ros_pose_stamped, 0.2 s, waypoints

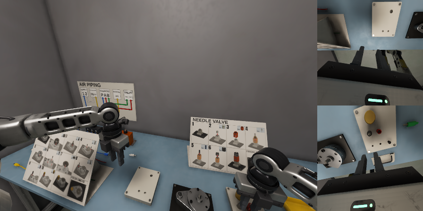R 476 -111 108, 0 1 -100, 19 -98 -1, 21. L 328 357 213, 0 -1 -100, 0 -100 1, 35. Base. Camera 121 46 563, 82 47 -33, 49 -87 0
right_pose: {position: {x: 0.4763, y: -0.1106, z: 0.1078}, orientation: {x: -0.995, y: -0.097, z: 0.000, w: 0.004}}
right_gripper: {position: 0.0215}
left_pose: {position: {x: 0.3282, y: 0.3572, z: 0.2126}, orientation: {x: 1.000, y: 0.000, z: 0.001, w: 0.003}}
left_gripper: {position: 0.0353}
base: {forward: 0.0000, left: 0.0000, turn_left: 0.000}

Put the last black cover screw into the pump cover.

right_pose: {position: {x: 0.4895, y: -0.1559, z: 0.1038}, orientation: {x: -0.953, y: -0.302, z: -0.001, w: 0.000}}
left_pose: {position: {x: 0.3282, y: 0.3571, z: 0.2128}, orientation: {x: 1.000, y: 0.000, z: 0.001, w: 0.002}}
left_gripper: {position: 0.0348}
base: {forward: 0.0001, left: 0.0000, turn_left: 0.000}
